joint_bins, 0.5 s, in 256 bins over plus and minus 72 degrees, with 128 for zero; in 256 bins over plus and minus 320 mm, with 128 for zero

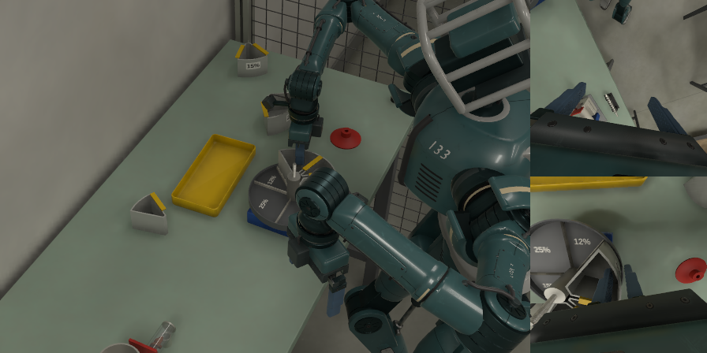R joints 94 73 -102 136 84 -83 -96, 309 -263 92, 0 0 -100, -35 -94 0, 21. L joints 130 59 -100 101 -64 109 -116, 401 299 346, 0 -1 -100, -33 94 -1, 110. Torso joints 410. Base. Camera 610 1084 1390, -11 -70 -71, -99 15 1

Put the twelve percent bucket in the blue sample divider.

135 129 135 129 139 120 127 50 128 128 128 128 128 128 128 255 128 128 128 128
